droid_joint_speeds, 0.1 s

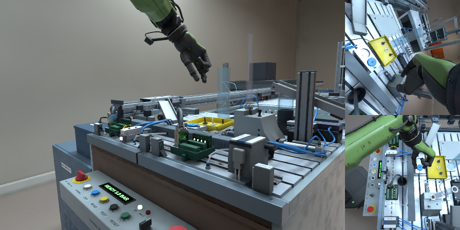R joints 9 37 80 -78 25, 434 -532 979, -39 -29 -87, 78 -62 -14, 13, tips 15 27 124, 15 67 125, 6 43 74, -10 40 66. Torso joints 910. Camera -303 -473 980, 99 4 -15, 4 -100 -3

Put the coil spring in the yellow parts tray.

[0.21, 0.10, -0.52, 0.36, 0.10, 0.85, 0.000, 0.000, 0.000, 0.000, 0.000, 0.000, 0.000, 0.000, 0.000, 0.000, 0.000, 0.000, 0.000]
